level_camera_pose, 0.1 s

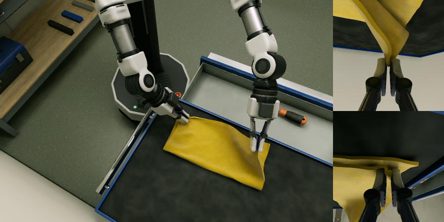R 17 781 401, 57 81 -11, 21 -1 98, 6. L 215 687 260, -11 64 -76, 99 0 -14, 4. Camera 1766, -5 88 48, 100 5 0
R504695350557581489521499598006 L554672315489564424599500486004

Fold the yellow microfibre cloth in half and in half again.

R504695349557581488521499598007 L554672315489564424599500486000
